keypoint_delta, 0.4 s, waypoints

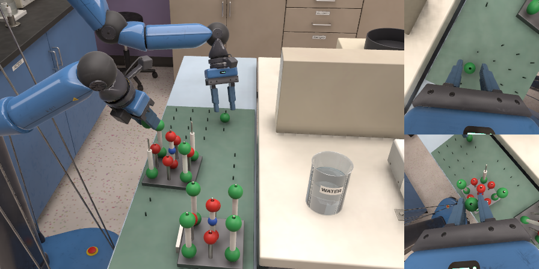R -139 523 823, 31 82 48, 84 0 -54, 30. L 60 650 1093, 10 88 -46, -98 0 -21, 41. Base. Camera 714, -1 57 82, 100 2 0

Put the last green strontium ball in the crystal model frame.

R498514488508502493492501504 L500500500 B500500500
